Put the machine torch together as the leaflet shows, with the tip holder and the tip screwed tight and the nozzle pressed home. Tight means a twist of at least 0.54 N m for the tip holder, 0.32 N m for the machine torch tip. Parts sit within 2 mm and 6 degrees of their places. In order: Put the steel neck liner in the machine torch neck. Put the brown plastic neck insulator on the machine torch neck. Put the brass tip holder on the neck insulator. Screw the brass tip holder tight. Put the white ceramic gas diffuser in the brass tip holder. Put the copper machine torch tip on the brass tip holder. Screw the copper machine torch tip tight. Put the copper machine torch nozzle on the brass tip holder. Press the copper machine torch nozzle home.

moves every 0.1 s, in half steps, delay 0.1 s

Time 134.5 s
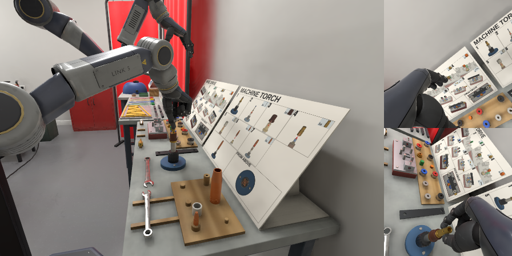C518 R485545392499600499543501590000t509537624i522556626m507544570r490541562l479541556e431521310 L483487452499600501402499478096t515512623i521394624m504394625r487393622l472396602e424504445

Rt508509497
hold
Rt503500500i499501500
Rt503497500i499503500
Rt502496500i499504500
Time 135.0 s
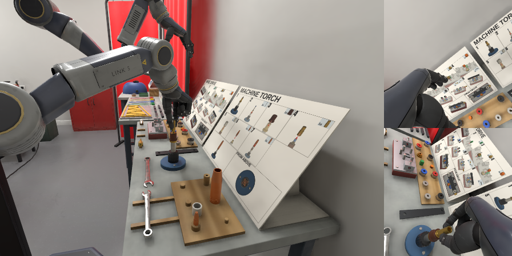C518 R485545392499600499543501590002t515535625i516559626m507544570r490541562l479541556e431521310 L483487452499600501402499478096t515512623i521394624m504394625r487393622l472396602e424504445

Rt498497499i502503499
Rt492499500i506501500
Rt489503500i510497500
Rt489506500i510495500
Rt495507499i505494499
